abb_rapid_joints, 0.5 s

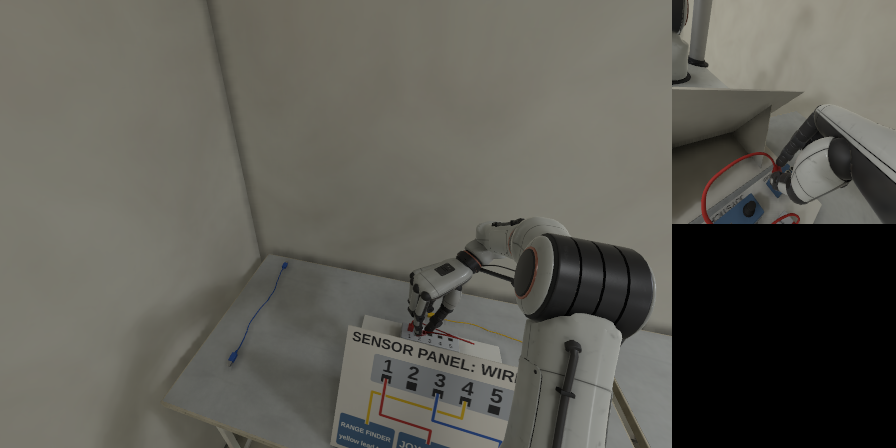R joints 8 37 88 -104 -121 92, 504 60 174, -31 14 -94, -42 87 27, 2, tips 22 48 177, 23 80 179, 9 64 89, -14 61 79, -31 59 72. Torso joints 532. Base. Camera 27 177 815, 79 19 -58, 24 -97 0
MoveAbsJ [7.8,36.6,88.2,-103.9,-121.3,92.1], vmax, fine, tool0;
g_MoveTo 2.5;
Set_thumb [21.6,48.1,176.6];
Set_index [22.9,79.6,178.9];
Set_middle [9.3,64.1,89.1];
Set_ring [-14.2,60.8,79.3];
Set_little [-31.4,59.3,72.1];
Set_torso [531.5];
Set_base [0.0,0.0,0.0];

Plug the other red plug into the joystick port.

MoveAbsJ [12.5,43.6,83.9,-110.6,-116.0,114.5], vmax, fine, tool0;
g_MoveTo 0.0;
Set_thumb [23.4,62.8,172.4];
Set_index [25.8,63.4,173.5];
Set_middle [9.2,64.3,89.0];
Set_ring [-14.9,60.5,79.5];
Set_little [-30.8,59.3,72.0];
Set_base [0.2,0.0,0.0];
